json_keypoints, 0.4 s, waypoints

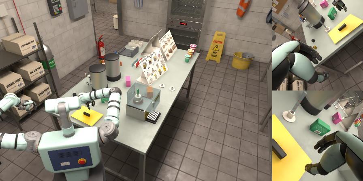R 546 -83 147, -1 0 -100, 86 -51 -1, 40, tips 13 13 104, 18 66 105, 4 65 105. L 381 313 321, 0 0 -100, -87 50 0, 30, tips 12 -18 104, 18 -61 105, 3 -61 105. Base. Camera -768 -266 1314, 78 -13 -61, -16 -99 0
{"right": {"points": [547.2, -82.7, 267.1, 519.9, -67.6, 147.4, 571.3, -98.2, 146.8], "thumb": [12.6, 13.2, 104.2], "index": [18.1, 65.9, 105.4], "middle": [3.7, 65.5, 105.0]}, "left": {"points": [381.0, 312.9, 441.0, 359.4, 325.4, 321.0, 402.9, 300.3, 321.0], "thumb": [12.5, -17.9, 104.0], "index": [17.7, -60.7, 105.3], "middle": [3.5, -60.8, 105.4]}, "base": [0.0, 0.0, 0.000]}

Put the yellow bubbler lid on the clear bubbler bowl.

{"right": {"points": [589.4, -22.6, 187.4, 565.3, -3.0, 67.7, 611.4, -41.6, 67.2], "thumb": [12.7, 13.1, 104.2], "middle": [3.9, 66.1, 104.8]}, "left": {"points": [381.0, 312.9, 440.9, 359.6, 325.3, 320.9, 402.8, 300.2, 321.0], "thumb": [12.6, -17.9, 104.0], "index": [18.2, -60.7, 105.6], "middle": [3.3, -61.0, 105.1]}, "base": [0.2, 0.2, 0.000]}
